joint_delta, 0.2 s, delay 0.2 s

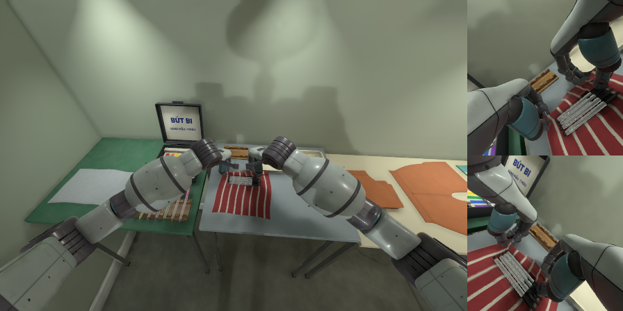R joints 61 33 -52 109 28 -75 38, 706 -53 36, 1 0 -100, 95 30 1, 29, tips 21 33 154, 30 83 155, 6 83 155. L joints 58 34 -49 109 23 -78 45, 702 87 19, -1 0 -100, -99 14 1, 0, tips 22 -53 150, 30 -70 153, 6 -67 152. Torso joints 478. Base. Camera 197 6 643, 70 5 -71, 7 -100 0

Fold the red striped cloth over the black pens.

R503497500494501501498496t500502500i500498500m500497500 L500499499497500501499500t502487495i499512496m500503499 B500500500
